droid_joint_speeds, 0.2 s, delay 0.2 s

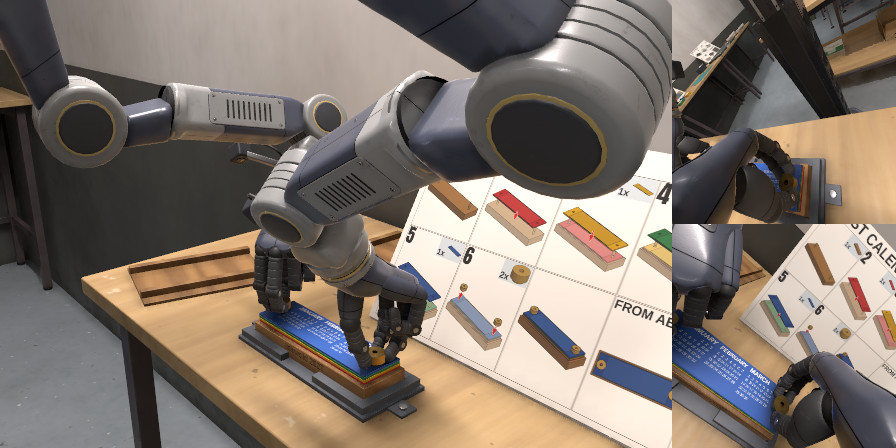R joints 43 48 -134 94 -5 -63 101, 379 -88 54, 0 0 -100, 100 4 0, 14, tips 15 32 123, 24 61 124, 6 61 124, -10 40 61, -21 39 55. L joints -8 25 -4 55 28 -106 -134, 379 89 56, 0 0 -100, 83 55 0, 14, tips 16 -31 124, 24 -60 124, 6 -61 125, -10 -40 63, -21 -39 57. Torso joints 838. Base. Camera -85 -575 441, 61 72 -33, 76 -65 -1

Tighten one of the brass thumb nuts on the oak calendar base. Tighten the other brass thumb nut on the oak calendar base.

[-0.01, -0.15, 0.17, -0.03, 0.09, -0.24, 0.05, 1.00, 0.000, 0.000, 0.000, 0.000, 0.000, 0.000, 0.000, 0.000, 0.000, 0.000, 0.000, 0.000, 0.000, 0.000, 0.000, -0.01, 0.08, -0.11, -0.09, -0.06, -0.07, -0.25, 1.00, 0.000, 0.000, 0.000, 0.000, 0.000, 0.000, 0.000, 0.000, 0.000, 0.000, 0.000, -0.008, -0.003, 0.000, -0.008, 0.000, 0.000, 0.000, 0.00]
